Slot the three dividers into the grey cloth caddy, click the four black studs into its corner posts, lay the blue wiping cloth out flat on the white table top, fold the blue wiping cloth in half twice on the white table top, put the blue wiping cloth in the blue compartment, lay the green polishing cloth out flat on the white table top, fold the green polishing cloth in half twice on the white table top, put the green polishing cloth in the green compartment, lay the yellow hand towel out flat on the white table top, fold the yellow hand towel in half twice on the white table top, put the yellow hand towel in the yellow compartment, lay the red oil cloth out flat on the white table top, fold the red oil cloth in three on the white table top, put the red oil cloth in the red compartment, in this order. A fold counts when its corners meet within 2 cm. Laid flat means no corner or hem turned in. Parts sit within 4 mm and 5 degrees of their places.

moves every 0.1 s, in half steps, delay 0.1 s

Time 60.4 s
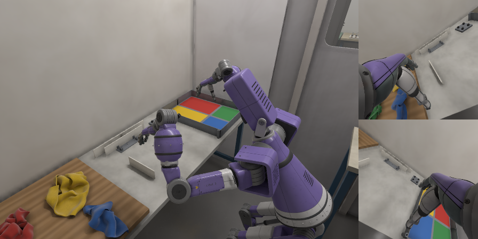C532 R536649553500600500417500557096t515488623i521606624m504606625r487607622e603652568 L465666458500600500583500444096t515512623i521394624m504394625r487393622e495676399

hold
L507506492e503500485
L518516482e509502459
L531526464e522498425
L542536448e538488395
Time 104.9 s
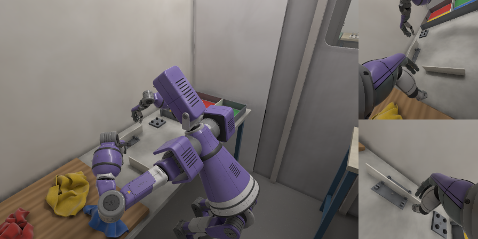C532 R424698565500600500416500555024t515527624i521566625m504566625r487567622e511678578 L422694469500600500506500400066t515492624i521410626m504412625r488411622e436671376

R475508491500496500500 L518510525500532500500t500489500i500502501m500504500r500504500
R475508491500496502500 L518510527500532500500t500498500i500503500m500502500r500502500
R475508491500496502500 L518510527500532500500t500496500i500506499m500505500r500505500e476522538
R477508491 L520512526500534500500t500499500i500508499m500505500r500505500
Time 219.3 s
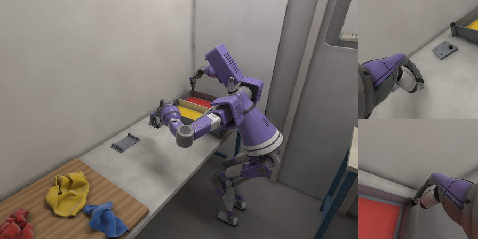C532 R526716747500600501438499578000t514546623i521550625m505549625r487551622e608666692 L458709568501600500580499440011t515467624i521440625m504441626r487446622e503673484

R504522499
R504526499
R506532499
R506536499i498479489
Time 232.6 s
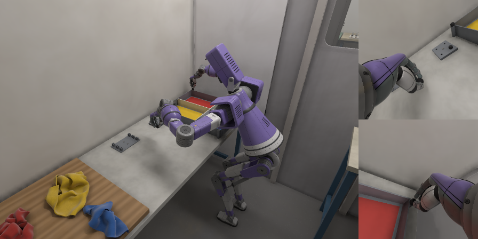C532 R527715747500600500438500578008t515536624i521559625m504560625r487557622e608665692 L458709569501600499580499440011t514466624i522440625m503441625r487446622e503672484

Rt500503500r500495500
Rt500504500i500495500m500495500
Rt500504500i500495500m500495500 Lt504481494i499512496
Rt500504500
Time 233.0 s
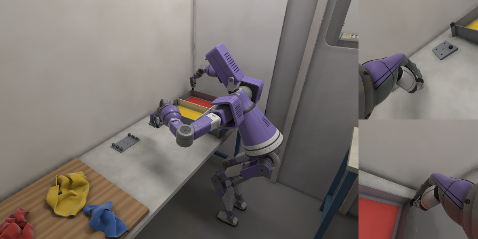C532 R527715747500600500438500578000t515539624i521554626m504554625r487551622e608665692 L458709569501600499580499440011t514466624i522440625m503441625r487446622e503672484

Rt500503500m500499500
Rt501515494i499490496m500496498
Rt503528486i498482492m501492496
Rt505535480i498477489m501489494
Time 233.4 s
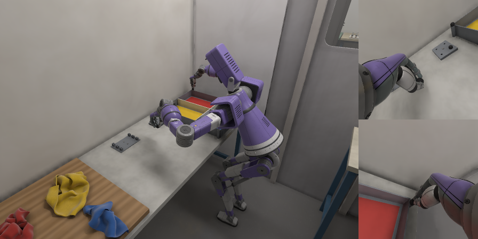C532 R527715747500600500438500578000t515543624i521551626m504550625r487551622e608665692 L458709569501600499580499440011t515466624i522439625m503441625r487446622e503672484

hold
R500502500i497478489
R500504500
R500506500
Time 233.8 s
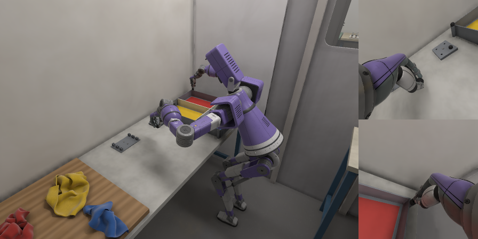C532 R527715747500600500438500578000t514547622i521551626m505550624r487551622e608665692 L458709569501600499580499440011t515466624i522439625m503441625r487446622e503672484

R500506500
R500508500
R500508500
R500508500 Lt502482493m501506498
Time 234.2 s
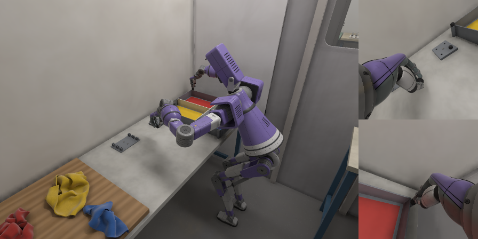C532 R527716747500600500438500578000t514547622i521551626m505550624r487551622e608665692 L458709568501600499580499440011t515466624i522439625m503441625r487446622e503672484

R500510500
R500514498
R502518498
R502522498
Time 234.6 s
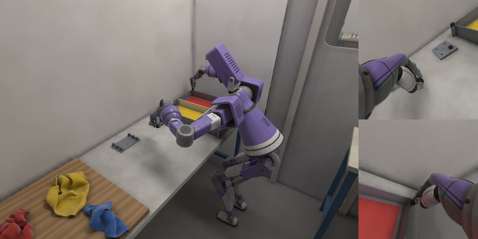C532 R527716747499600501438499578000t514547622i521551626m505550624r487551622e608666692 L458709568501600500580499440011t515466624i522439625m504441626r487446622e503672484

R502526498
R503530497
R503536495
R503540495
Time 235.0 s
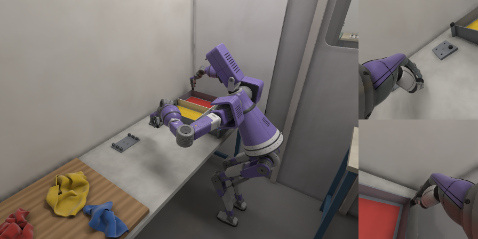C532 R527716747498600501438498579000t514547622i521550625m505550624r487551622e609666692 L458709568501600500580499440011t515466624i522439625m504441626r487446622e503672484

R505544493
R505548493
R505552493
R505556493
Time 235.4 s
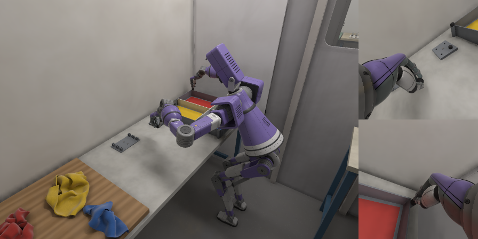C532 R526716747497600502438496579000t514547622i521550625m505550624r487551622e609666692 L458709568501600500580499440011t515466624i522439625m504441626r487446622e503672484

R507558492
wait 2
R507554492
R507548494
R505538495
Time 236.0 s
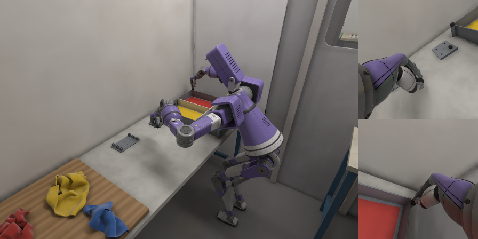C532 R527716747496600503438495579000t514547622i521550626m505550624r487551622e610666693 L458709568501600500580499440011t515466624i522439625m504441626r487446622e503672484

R503526495
R501516496
R500506498
R500500498
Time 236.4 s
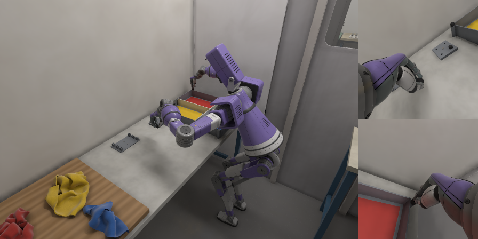C532 R527716747498600501438498579000t514547622i521551626m505550624r487551622e609666692 L458709568501600500580499440011t515466624i522439625m504441626r487446622e503672484

R500496500
hold
R500498500
hold
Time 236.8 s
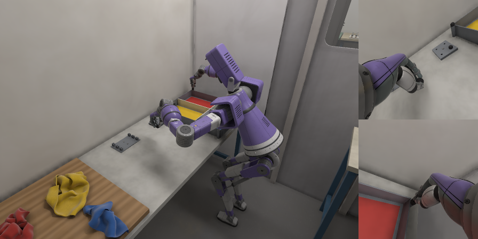C532 R527716747500600500438500578000t514547622i521551626m505550624r487551622e608666692 L458709568501600499580499440011t515466624i522439625m504441626r487446622e503672484

hold
Rt506529483i497479489
R500500500t504521489i498485492m499494496r500502500
Rt502503498i499500499m499502499r500506500
Rt501489502i499508501m499508501r500508500
R500500500t501487502i499508500m500508501
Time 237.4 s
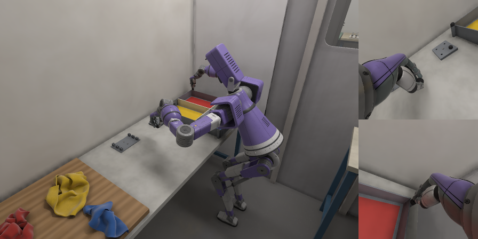C532 R527715747500600500438500578000t514547622i523553626m504552624r487554622e608666692 L458709569501600499580499440011t515466624i522439625m504441626r487446622e503672484

Li498513495m501507497
Rt500495501i499502499
Ri499500500
Rt500496500i499503500m500503500r500503500
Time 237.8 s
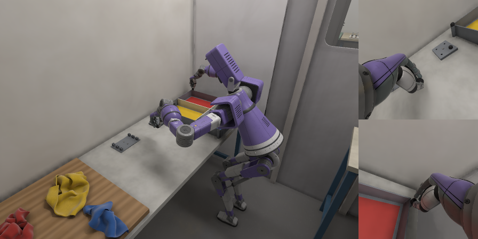C532 R527715747500600500438500578008t515535624i521558625m504559625r487559622e608666692 L458709569501600499580499440011t515466624i521439625m504441626r487446622e503672484

R498500502t500492500i500508500m500508500r500508500
R497500503t500497500i500503500m500503500r500503500
R497502503t500494500i500506500m500506500r500506500
R498508502t500494500i500507500m500506500r500506500
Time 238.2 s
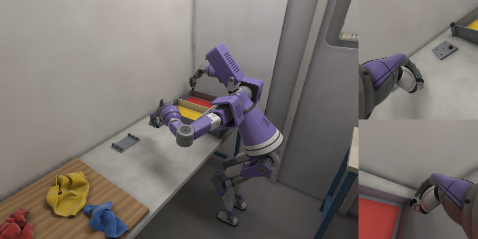C532 R526715748500600500438500578019t515530624i521564625m504564625r487564622e608666692 L458709569501600499580499440011t515466624i521439625m504441626r487446622e503672484

R500512500e498498500
R500514500i500504500
R500516500
R500516500
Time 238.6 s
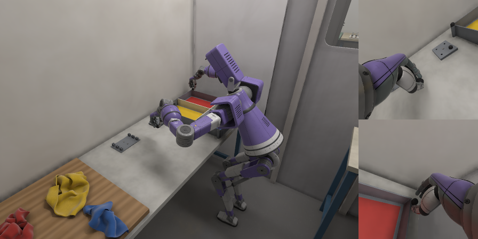C532 R526718748500600500438500578031t515524624i521570625m504570625r487570622e607666692 L458709569501600499580499440011t515466624i521439625m504441626r487446622e503672484

R500512500
R500508498
hold
hold
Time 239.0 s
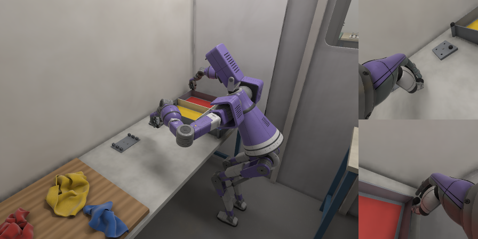C532 R526720747500600500438500578031t515524624i521570625m504570625r487570622e607667692 L458709568501600499580499440011t515466624i521439625m504441626r487446622e503672484

Rt500502500i500498500m500497500r500496500
Rt500504500i500496500m500495500r500494500
Rr500494500
Rt500504500i500496500m500495500r500494500
R500502502t500503500i500496500m500495500r500494500
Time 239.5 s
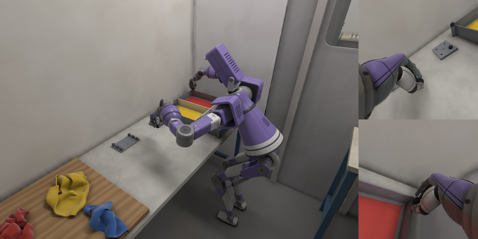C532 R526720747500600500438500578025t515526624i521567625m504566625r487565622e607667692 L458709568501600499580499440011t515466624i521439625m504441626r487446622e503672484

Rt500503500i500496500m500495500r500494500
Rt500504500i500496500m500495500r500494499
R500502500t500504500i500496500m500495500r500494499
Rt500504500i500501500m500495500r500494500
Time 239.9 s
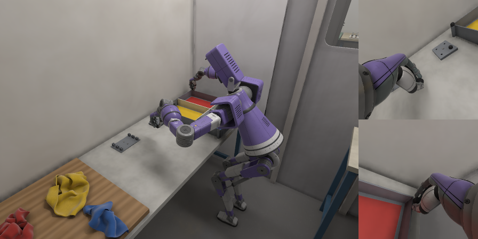C532 R526720748500600500438500578018t515529624i521563625m504560625r487558622e607667692 L458709568501600499580499440011t515466624i521439625m504441626r487446622e503672484

Rt500504500i500501500m500500499r500495500
Rt500502499i500497499m500498499r501500500
Rt501509497i500493498m500496498
Rt501514495i499490497m501493497r500502500
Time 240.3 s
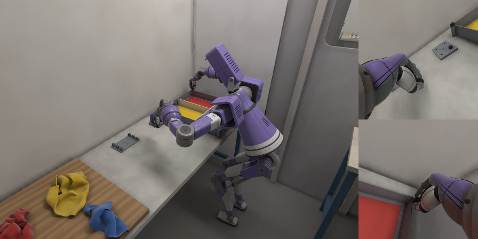C532 R526720748500600500438500578015t515532624i521563625m504560626r487552622e607667692 L458709568501600499580499440011t515466624i521439625m504441626r487446622e503672484

Rt501516495i499490497m501493497
Rt501513496i499492498m501495498
Rt501510497i500493498
R500500500m500495498
R500498500
R498496500t500511497
R498494502t500510497
